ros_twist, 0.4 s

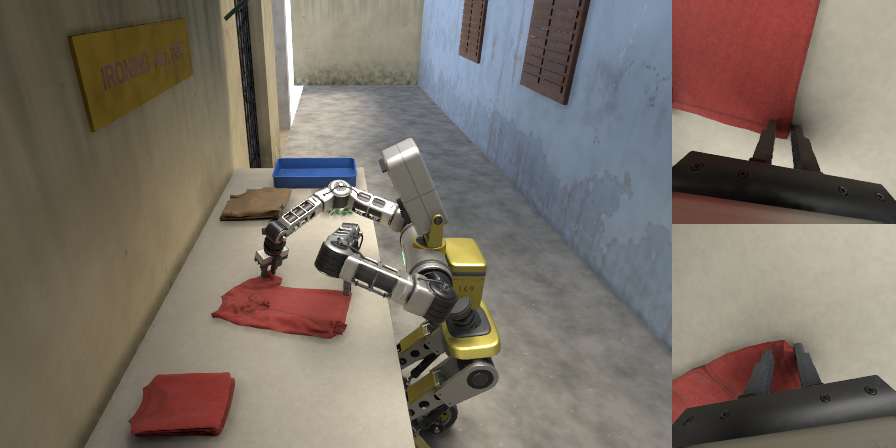R 576 -167 16, 24 -25 -94, -74 -67 -1, 29. L 289 -66 15, 3 17 -99, -16 -97 -17, 22. Base. Camera 286 1227 923, 3 -89 -45, -100 -3 -1

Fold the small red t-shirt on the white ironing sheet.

right_twist: {linear: {x: 0.009, y: 0.008, z: 0.000}, angular: {x: 0.01, y: 0.00, z: 0.00}}
right_gripper: {position: 0.017}
left_twist: {linear: {x: 0.000, y: 0.006, z: 0.001}, angular: {x: 0.00, y: 0.00, z: 0.00}}
left_gripper: {position: 0.015}
cmd_vel: {linear: {x: 0.000, y: 0.000}, angular: {z: 0.000}}
